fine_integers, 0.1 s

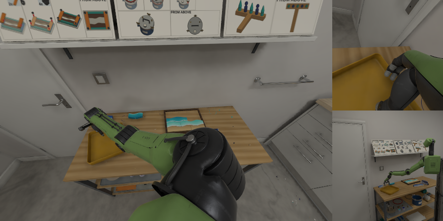R 706 -179 944, -16 5 -99, 98 -12 -16, 57, tips 15 10 125, 24 83 125, 6 83 125, -10 40 66. Base. Head -57 46. Camera 94 -68 1595, 38 -59 -72, -84 -54 0
70574,-17931,94439,-22509,-19793,1258,5735,1493,1035,12455,2360,8272,12545,647,8268,12507,-981,4048,6619,0,0,0,-9996,8006

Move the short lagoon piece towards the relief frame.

70577,-18410,94390,-22591,-19693,1245,5940,1488,842,12455,2359,8482,12546,649,8471,12505,-980,4048,6629,-2,0,5,-9996,8006
